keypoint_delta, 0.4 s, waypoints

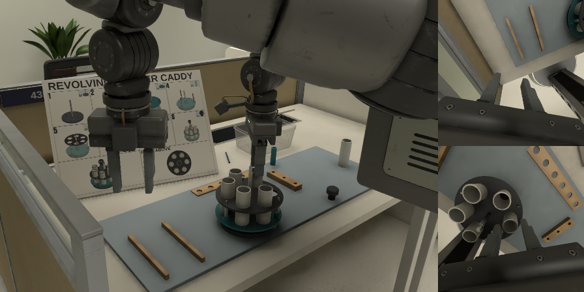R 96 393 810, 0 100 0, -9 0 100, 37. L -129 312 567, 0 100 0, 100 0 0, 40. Base. Camera 1268, 1 39 92, 100 -3 0

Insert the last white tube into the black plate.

R540435535504501496494501504 L500500500 B500500500
